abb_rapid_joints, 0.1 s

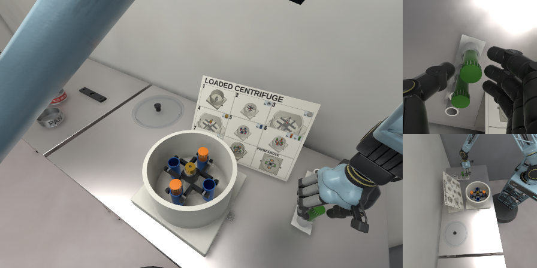R joints 79 46 7 102 -9 33 -128, 245 -645 117, 0 0 -100, 49 87 0, 45, tips 0 -36 176, 30 34 178, 0 33 178, -30 34 178. Torso joints 580. Camera 111 -277 640, 66 -13 -74, -18 -98 1
MoveAbsJ [78.9,45.7,6.6,101.8,-8.8,33.1,-127.7], vmax, fine, tool0;
g_MoveTo 45.4;
Set_thumb [0.0,-35.6,176.3];
Set_index [30.3,33.6,178.1];
Set_middle [0.0,33.1,178.3];
Set_ring [-30.3,33.6,178.2];
Set_torso [579.6];

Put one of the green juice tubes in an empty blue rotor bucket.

g_MoveTo 36.6;
Set_thumb [0.0,-29.6,176.3];
Set_index [30.3,28.6,178.1];
Set_middle [0.0,27.1,178.3];
Set_ring [-30.3,28.6,178.1];
